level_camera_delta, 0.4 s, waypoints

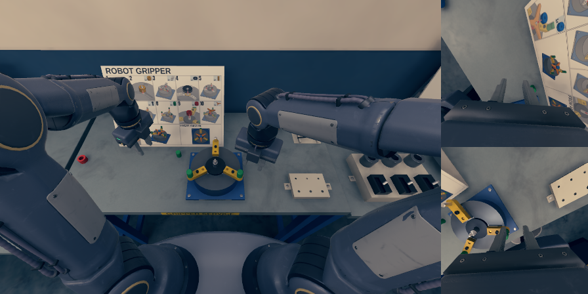R 98 504 298, 0 100 0, 91 0 -42, 35. L -253 528 377, 0 100 -1, 42 0 91, 35. Base. Head 0 54. Camera 645, 0 81 58, 100 0 0

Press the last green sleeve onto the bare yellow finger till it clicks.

R628501539499464500500 L591553540500481500500 B500500500
